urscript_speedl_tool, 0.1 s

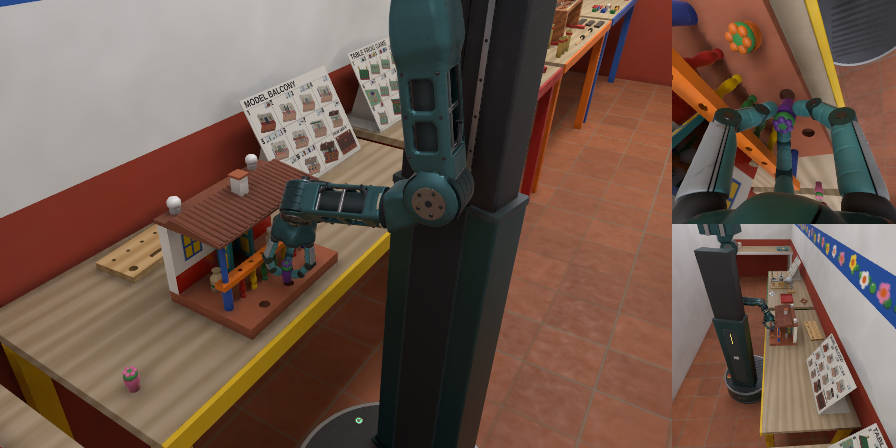R -103 701 954, -18 98 11, -2 11 -99, 22, tips 0 -18 153, 18 10 152, -17 10 153. Base. Camera 774, 0 53 85, 100 0 0

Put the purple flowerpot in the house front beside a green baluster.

speedl(in_tool([0.000, -0.006, 0.028, -0.04, 0.06, 0.06]), a=5)
rq_move(243)
set_thumb([0.000, 0.000, 0.000])
set_index([0.000, 0.000, 0.000])
set_middle([0.000, 0.000, 0.000])
set_base([0.000, 0.000, 0.00])
